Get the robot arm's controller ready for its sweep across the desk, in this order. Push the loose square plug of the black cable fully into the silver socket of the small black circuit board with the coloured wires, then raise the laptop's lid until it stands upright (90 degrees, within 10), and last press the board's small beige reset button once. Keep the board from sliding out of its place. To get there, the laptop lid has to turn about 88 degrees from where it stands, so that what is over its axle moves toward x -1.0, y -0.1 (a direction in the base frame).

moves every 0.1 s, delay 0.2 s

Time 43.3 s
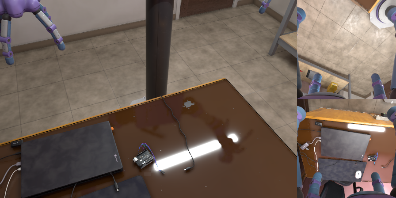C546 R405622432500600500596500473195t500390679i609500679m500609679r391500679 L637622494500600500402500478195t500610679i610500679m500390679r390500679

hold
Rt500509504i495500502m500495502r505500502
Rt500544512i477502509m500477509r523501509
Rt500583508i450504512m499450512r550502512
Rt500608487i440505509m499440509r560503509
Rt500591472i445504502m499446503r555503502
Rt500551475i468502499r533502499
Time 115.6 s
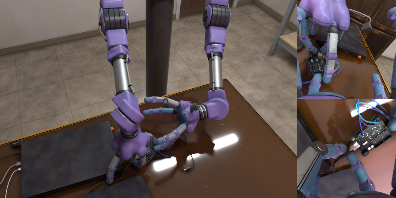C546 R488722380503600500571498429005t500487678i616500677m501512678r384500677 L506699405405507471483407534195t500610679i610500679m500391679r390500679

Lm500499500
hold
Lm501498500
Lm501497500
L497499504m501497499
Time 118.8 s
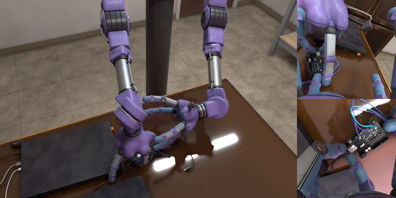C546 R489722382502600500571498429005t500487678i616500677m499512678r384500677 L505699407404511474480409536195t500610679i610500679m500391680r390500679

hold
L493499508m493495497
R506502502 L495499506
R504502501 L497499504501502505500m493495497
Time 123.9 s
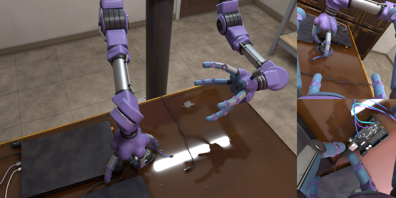C546 R487719379503600498565497424018t500480679i620500675m501518678r380500675 L556671421403507476485408535195t500610679i610500679m500391679r390500679

R498481498499510500500i516500489r487500491
R495487496498518501500i513500490m500502501r489500492
R493493495498524501500r492500494
R493496493498527501500i503500497m500501500r495500496
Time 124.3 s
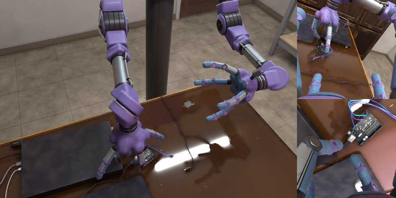C546 R487712378503600496557496418028t500476679i640500663m500524679r362500663 L556671421403507476485408535195t500610679i610500679m500391679r390500679

R493499493497528501500i504500496
R493499493497528501500r497500497
R493499494497528502500
R493499493497528502500
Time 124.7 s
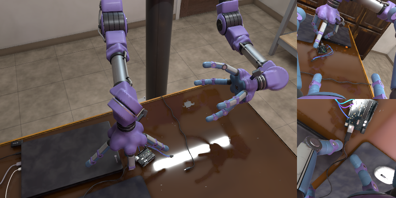C546 R483711375498600492516492402029t500476679i642500661m500525679r357500660 L556671421403507476485408535195t500610679i610500679m500391679r390500679

R493499493497528501500
R493499493497527501500
R494499494497523501500
R496499495498519501500
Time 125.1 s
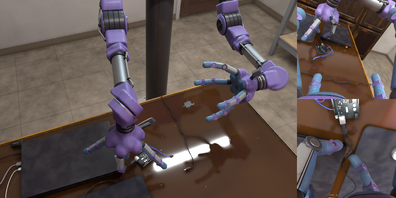C546 R480710372493599490475488404029t500476679i642500661m500525679r357500660 L556671421403507476485408535195t500610679i610500679m500391679r390500679

R497500498499511501500
hold
hold
hold
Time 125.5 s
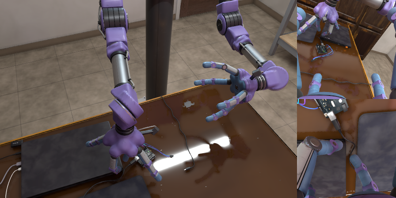C546 R478710371490599490458486410029t500476679i643500661m500525679r357500660 L556671421403507476485408535195t500610679i610500679m500391679r390500679

Rt500505500i503500497m500495500r497500497
hold
Rt500502500m500498500
Rt500506497i503500497m500491496r498500498
Rt500501499i504500496m500498499r497500497
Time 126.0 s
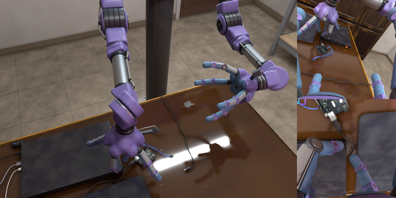C546 R478710371490599490458486410023t500479679i642500661m500522679r357500660 L556671421403507476485408535195t500610679i610500679m500391679r390500679

Rt500506497i503500497m500492496r498500498
Rt500508496i499500501m500488494r502500502
Rt500509495i495500504m500486492r506500505
Rt500505497i493500505m500492495r508500506
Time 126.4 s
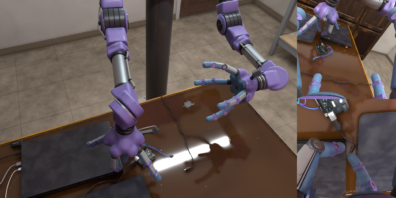C546 R478710371490599490458486410014t500483677i641500662m500516677r358500661 L556671421403507476485408535195t500610679i610500679m500391679r390500679

Rt500495505i507500493m500508507r493500494
Rt500496502i508500493m500504503r492500493
Rt500496504i510500491m500507506r490500492
Rt500505498i502500499m500493497r498500498
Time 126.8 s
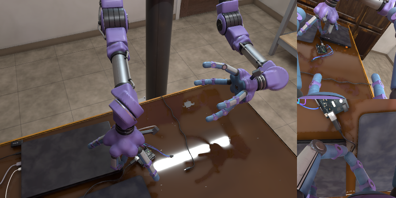C546 R478710371490599490458486410004t500487676i639500663m500510675r360500663 L556671421403507476485408535195t500610679i610500679m500391679r390500679

Rt500499502i503500498m500504503r498500498
Rt500505498i498500502m500493496r501500501
Rt500497502i501500499m500506503r496500496
hold
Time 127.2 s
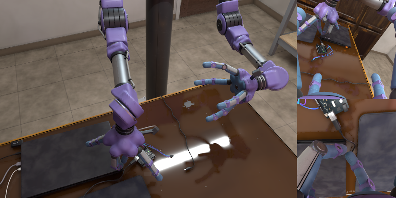C546 R478710371490599490458486410002t500488677i645500658m500509676r357500660 L556671421403507476485408535195t500610679i610500679m500391679r390500679

Rt500496502r497500497
Rr496500496
hold
Rt500494500m500507500
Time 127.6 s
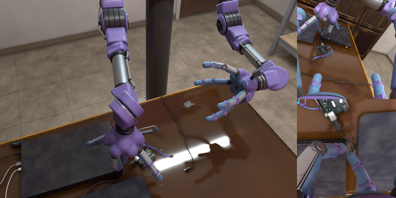C546 R478710371490599490458486410010t500485679i646500658m500515679r357500660 L556671421403507476485408535195t500610679i610500679m500391679r390500679

Rt500494500r497500497
R500502499t500495500
R500505499
R500508499
R500510499499499499500r497500497
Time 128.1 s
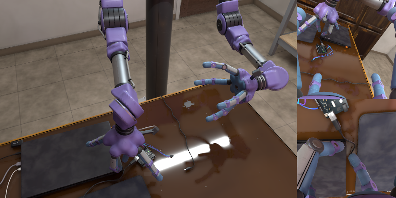C546 R478711371490599490458486410022t500479679i646500658m500521678r358500661 L556671421403507476485408535195t500610679i610500679m500391679r390500679

R500510499
R500510500499499499500
R500507499r497500497
R500507500
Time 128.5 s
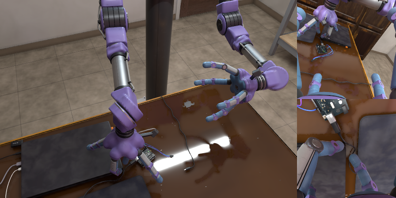C546 R478715370491599489459486410024t500479679i646500658m500522679r359500662 L556671421403507476485408535195t500610679i610500679m500391679r390500679

R500506499r497500497
R500506500r497500497
R500506500r497500497
Rr497500497
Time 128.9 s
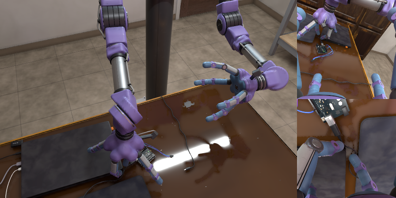C546 R479718370491599488460486410024t500479679i646500658m500522679r360500663 L556671421403507476485408535195t500610679i610500679m500391679r390500679

R500501500
hold
hold
Rt500504500m500496500r491500492
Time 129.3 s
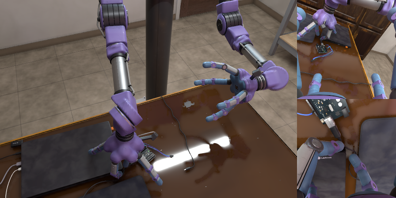C546 R478719370491599488460486410024t500479679i646500658m500522679r363500665 L556671421403507476485408535195t500610679i610500679m500391679r390500679

R499500500
Rt500504500m500495500
Rt500505500m500495500
R499500500t500499500m500495500
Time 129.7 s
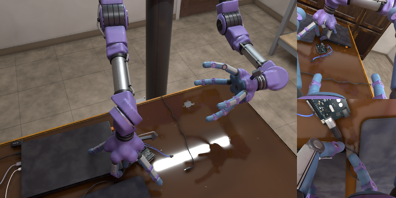C546 R478719370491599488460486410017t500482679i646500658m500519679r360500662 L556671421403507476485408535195t500610679i610500679m500391679r390500679

Rt500499500m500495500
R498500501m500495500
R499499501501500501500m500494500
R499498501t500502499m500498498
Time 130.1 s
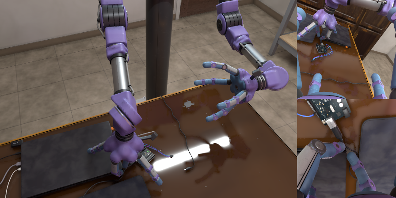C546 R478719370491599488459486410013t500482679i646500658m500514679r359500662 L556671421403507476485408535195t500610679i610500679m500391679r390500679

R499496500501500501500t500506497i497500502m499492495r497500497
R499497501501500501500t500510495i493500506m499486491r501500501
R499494500500500502500t500512493i492500506m498482489r505500504
R499494501501500502500i492500506m498487492r507500505
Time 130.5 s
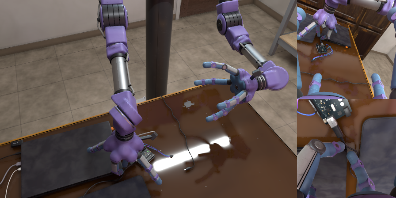C546 R478718371490599489460486410010t500482679i644500659m502512679r359500662 L556671421403507476485408535195t500610679i610500679m500391679r390500679

R498495501501500502500t500508496i492500506m498489493r507500505
R498493501501500502500t500506497i492500505r504500503
R498492501501501502500i492500505
R500493501501501502500t500506497i492500505r499500499
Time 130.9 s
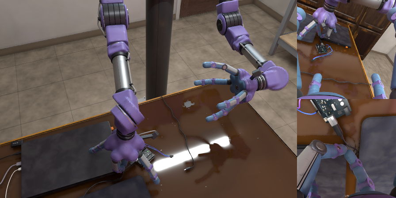C546 R478716371488599490460486409000t500487676i636500666m502503674r370500670 L557671421403507476485408535195t500610679i610500679m500391679r390500679

R501494500i492500505
R500497501t500500503i518500487m498503505r484500487
hold
Rt500502502r486500489
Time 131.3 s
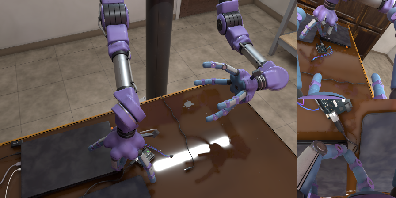C546 R477713371485599491459486410000t500489676i626500672m502503674r371500671 L556671421403507476485408535195t500610679i610500679m500391679r390500679

Rt500505500
R501499500t500497500m500508500
R501496500t500485500m500521500
R499492500501500500500t500494500m500505500
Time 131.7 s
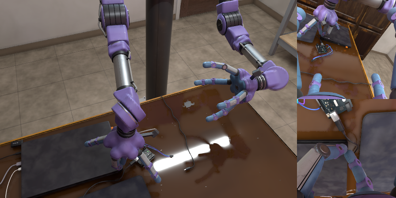C546 R477713371485599491459486410000t500489680i645500658m500507679r354500657 L557671421403507476485408535195t500610679i610500679m500391679r390500679

R494492502502500497500t500490499m500512500
R488493503504501495500t500496500m500505500
R483496506506502493500t500484500m500518500
R482495505506502492500t500478500m500526500
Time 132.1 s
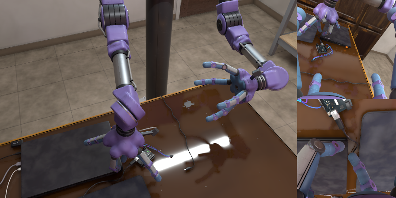C546 R476710372488599493459489409022t500478679i646500658m500520679r354500657 L557671421403507476485408535195t500610679i610500679m500391679r390500679

R485500506504501494500t500473500m500534500
R489503505502501497500t500473500m500530500
R495504504t500481500
hold
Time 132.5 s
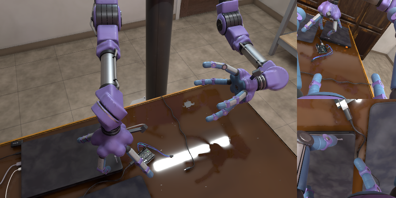C546 R470709374496600499457498410069t500456679i646500658m500544679r354500657 L556671421403507476485408535195t500610679i610500679m500391679r390500679

hold
hold
R500503503501494502500t500494500m500505500
R501507507502488504500m500505500
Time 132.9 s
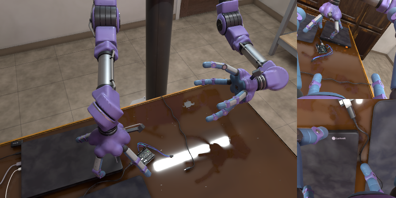C546 R469710375497600500456499410106t500437679i646500658m500563679r354500657 L556671421403507476485408535195t500610679i610500679m500391679r390500679

R502510509502486505500t500491500m500509500
R501511507501488505500
R501512504501493503500
R500512502
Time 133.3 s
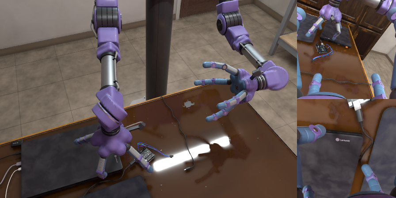C546 R469713377492600502469499405118t500431679i646500658m500568679r354500657 L556671421403507476485408535195t500610679i610500679m500391679r390500679

R500510500
R500509500
R500507499
R499506500
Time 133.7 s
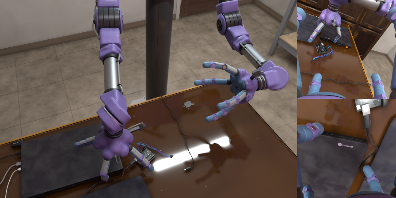C546 R469718378490599502475500403126t500427679i646500658m500573679r354500657 L556671421403507476485408535195t500610679i610500679m500391679r390500679

R499504500
hold
hold
hold
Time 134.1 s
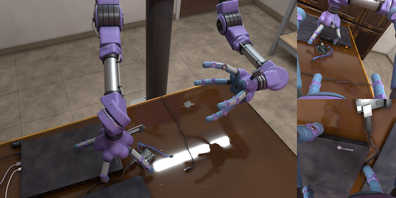C546 R469720378490599502475499403126t500427679i646500658m500573679r354500657 L556671421403507476485408535195t500610679i610500679m500391679r390500679

Rt500505500m500495500
hold
Rt500505500m500495500
R499500500t500501500
Rt500505499i497500502m500493499r502500502
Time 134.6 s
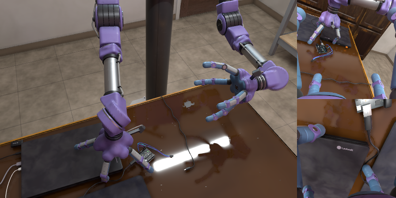C546 R469720378490599502475499403116t500432679i646500658m500568679r354500657 L556671421403507476485408535195t500610679i610500679m500391679r390500679

Rt500503499i499500500m500496499r501500500
Rt500506499i495500504m500492499r503500503
Rt500509499i494500505m500489499r506500505
Rt500511498i493500506m500487498r508500506
Rt500513498i492500506m500485497r509500507
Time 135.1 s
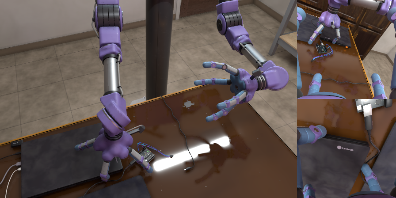C546 R469720378490599502475499403109t500435679i642500660m500563678r358500661 L556671421403507476485408535195t500610679i610500679m500391679r390500679

Rt500512498i492500506m499485497r508500506
Ri492500505m499484498r508500505
R499500500t500511498i492500505r506500504
Ri492500505m499484497r505500503
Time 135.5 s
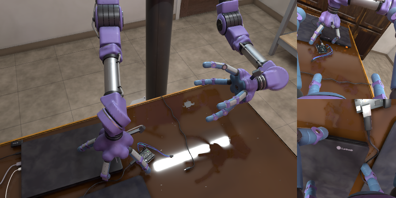C546 R469720378490599502474499403104t500438678i634500667m501561678r366500668 L557671421403507476485408535195t500610679i610500679m500391679r390500679

Ri492500505r506500503
Ri491500505r504500502
R498500501500499500500i492500504r504500502
R498499501r505500502
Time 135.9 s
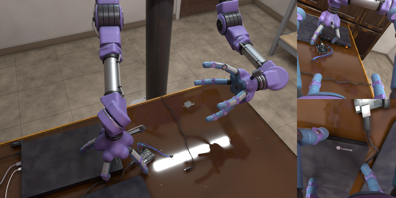C546 R469720378490599502474499403102t500439678i625500673m500561679r374500673 L556671421403507476485408535195t500610679i610500679m500391679r390500679

hold
R497499501499499500500t500511499i498500501m499484497r504500502
R497498501r504500502
hold
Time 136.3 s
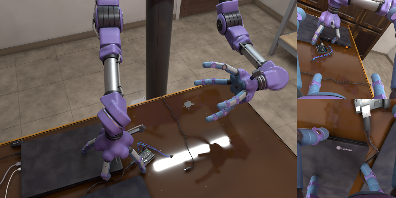C546 R469720378490600501475499403101t500440678i617500676m501560679r381500676 L557671421403507476485408535195t500610679i610500679m500391679r390500679

R497498500
hold
hold
Rm497484497
hold
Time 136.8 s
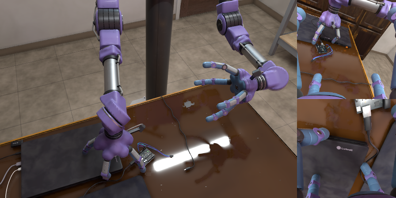C546 R469720379491600501475498403100t500440679i616500677m501560679r384500677 L556671421403507476485408535195t500610679i610500679m500391679r390500679

R497498500499500501500
R497498500499500502500
hold
R497497499500499502500
R497497500499499502500
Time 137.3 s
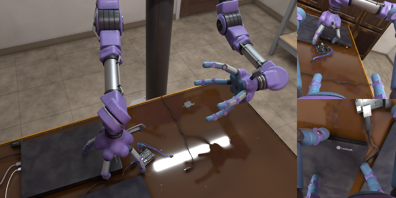C546 R469719379490599500474498403100t500440679i616500677m502560679r384500677 L556671421403507476485408535195t500610679i610500679m500391679r390500679

R497496500
hold
R497497499499500501500m496484496
hold
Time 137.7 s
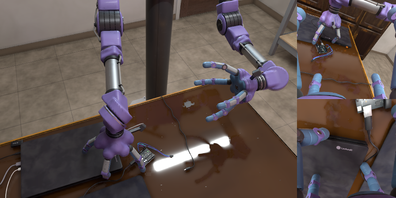C546 R469719379489599500475497403099t500440679i616500677m501559679r384500677 L556671421403507476485408535195t500610679i610500679m500391679r390500679

hold
hold
R497497500
R497496500499500501500
R496495500498500501500
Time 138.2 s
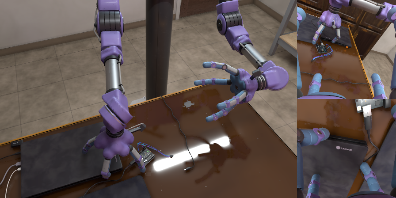C546 R469719379488599499475496403099t500441679i616500677m501559679r384500677 L556671421403507476485408535195t500610679i610500679m500391679r390500679

R496495500498499500500
R496494500497499500500
R496494500497500500500m495485496
R496493501496500500500
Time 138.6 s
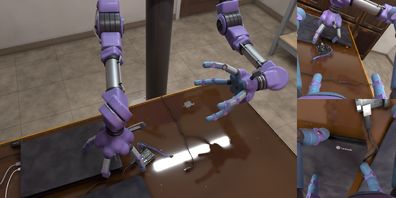C546 R469717379489599497475494403099t500441679i616500677m501559679r384500677 L557671421403507476485408535195t500610679i610500679m500391679r390500679

R496492501496500500500
R495491502495500500500
R495490502495500500500
R495490502495500499500
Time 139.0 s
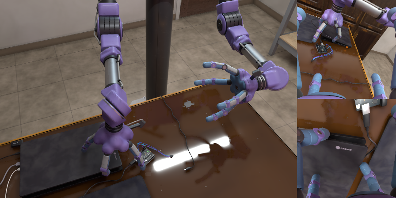C546 R469715379490599493475490404098t500441679i616500677m501558679r384500677 L556671421403507476485408535195t500610679i610500679m500391679r390500679

R496491502495500499500
R495491502495500499500
R495491503495500500500
R495493502496500500500
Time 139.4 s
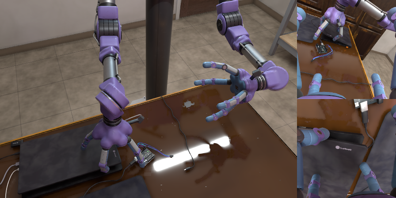C546 R468712380492599486474485405098t500441679i616500677m501558679r384500677 L556671421403507476485408535195t500610679i610500679m500391679r390500679

R496495502497500500500
R496496501
hold
hold
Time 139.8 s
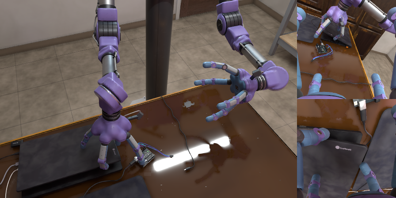C546 R468709380494598481474480406097t500441679i616500677m501558678r384500677 L556671421403507476485408535195t500610679i610500679m500391679r390500679

hold
R496496501498500500500m494487497
R495492502496500500500
R494488504493500499500
R494485506491500498500
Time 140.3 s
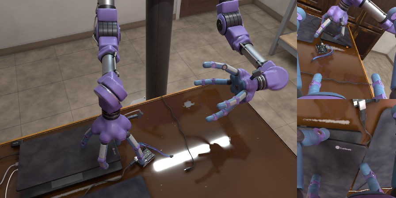C546 R468709380494598480474480406097t500441679i616500677m501558678r384500677 L557671421403507476485408535195t500610679i610500679m500391679r390500679

R494483508489500497500
R493481510488500497500t501509497m497491498
R493480512487500496500t500500501i530500480m504506502r470500480
R495480514486500495500
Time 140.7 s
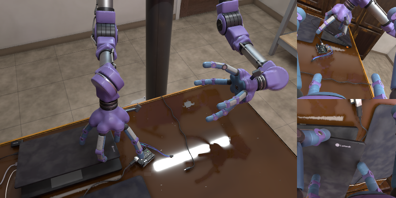C546 R467703382498595469473469409084t500445678i616500677m496549676r384500677 L556671421403507477485408535195t500610679i610500679m500391679r390500679

R495480516485500495500
R494480517484500495500t500499500m501503501
R493481519484500494500
R494482520484499494500
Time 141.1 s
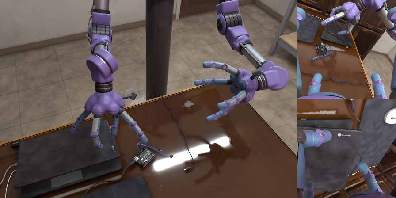C546 R464693388504585448470451418089t500446679i644500659m500554678r356500659 L557671421403507476485408535195t500610679i610500679m500391679r390500679

R493483521484499494500
R493484522484500494500
R493486522484500494500
R493488522485499495500
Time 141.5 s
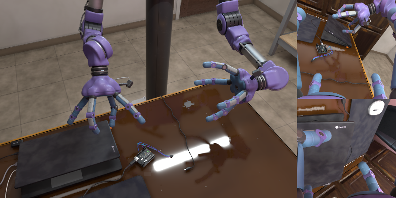C546 R462686395510572432466438430090t500445679i646500657m500555679r355500658 L557671421403507476485408535195t500610679i610500679m500391679r390500679

R492490522485499495500
R493491521486500495500
R494493520487500496500
R494495519488499496500
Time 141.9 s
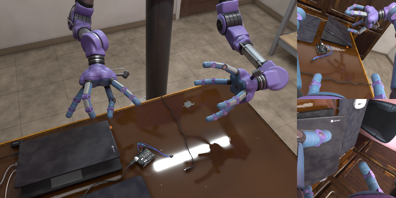C546 R459680404514555418461427444090t500445679i646500657m500555679r355500658 L556671421403507476485408535195t500610679i610500679m500391679r390500679

R494496518489499496500
R494497516489500496500
R494498514490500497500
R495499514491500497500
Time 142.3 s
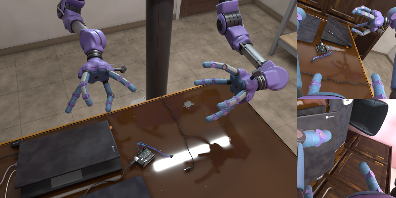C546 R456676412518537409456420459090t500445679i646500657m500555679r355500658 L556671421403507476485408535195t500610679i610500679m500391679r390500679

R495499513492500497500
R496499513492500498500
R496500512492500498500
R497500511493500498500
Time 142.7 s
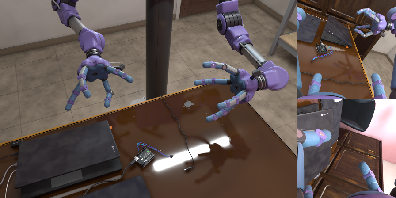C546 R454675417519526405452418468090t500445679i646500657m500555679r355500658 L556671421403507476485408535195t500610679i610500679m500391679r390500679

R496500510494500498500
R497501509494500498500
R497501508494500498500
R498501507495500499500
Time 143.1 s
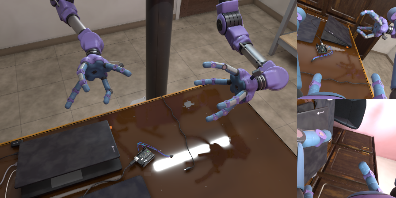C546 R453675422520516403450417476090t500445679i646500657m500555679r355500658 L556671421403507476485408535195t500610679i610500679m500391679r390500679

R498501505497500499500
R499501504498500499500
hold
hold
